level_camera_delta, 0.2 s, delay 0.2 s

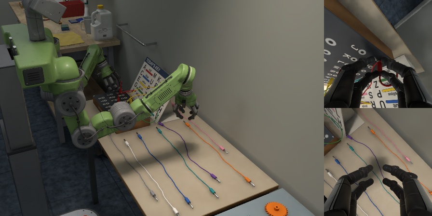R 122 844 1445, 8 94 32, 97 0 -24, 21, tips 18 -18 147, 18 19 146, -18 18 147, -18 -19 146. L -267 970 1977, 48 87 -13, 31 -3 95, 13, tips 18 15 147, 18 -15 147, -18 -3 146, -18 14 146. Base. Camera 1051, 0 49 87, 100 -1 0

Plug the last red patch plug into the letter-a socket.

R502501502500500500501t500500500i500500500m500501500r500499500 L500507499499500502499t500500500i500499500m500504499r500495500 B500500500
